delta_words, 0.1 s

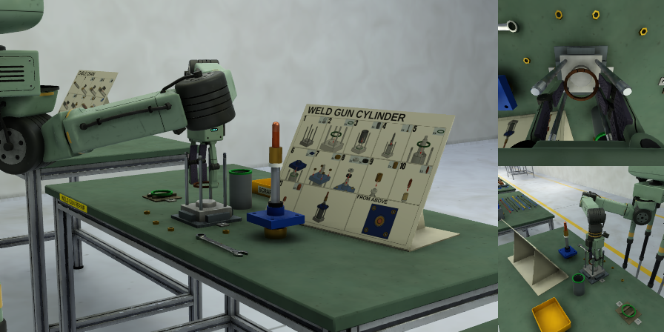R -104 309 1657, 0 100 0, -56 0 83, 58. Base. Camera 408, 0 17 99, 100 0 0

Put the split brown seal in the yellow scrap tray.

R up 58 tipaway 0 close 4 B500500500
